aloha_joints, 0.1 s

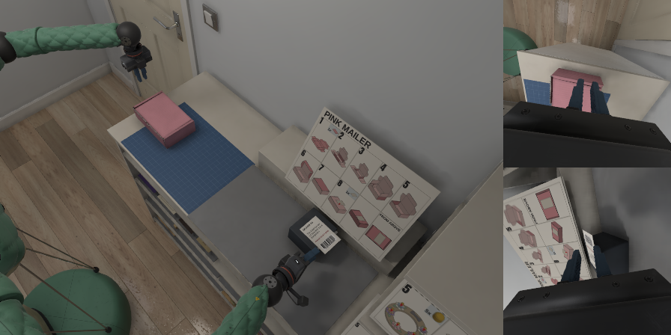R joints 37 85 -57 98 -8 -14 6, 805 -721 112, 95 -3 -32, -32 1 -95, 24. L joints 74 45 -71 94 79 -98 -45, 841 262 152, 0 0 -100, 100 -2 0, 14. Torso joints 735. Base. Camera 364 -914 1253, 38 41 -83, 73 -68 0
[1.293, 0.786, -1.244, 1.647, 1.380, -1.705, -0.779, 0.13, 0.643, 1.484, -0.994, 1.705, -0.147, -0.236, 0.105, 0.22, 0.735, 0.000, 0.000, 0.000]

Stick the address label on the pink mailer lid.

[1.293, 0.786, -1.244, 1.647, 1.381, -1.705, -0.779, 0.13, 0.454, 1.452, -0.813, 1.683, -0.513, -0.249, 0.424, 0.22, 0.735, 0.000, 0.000, 0.000]
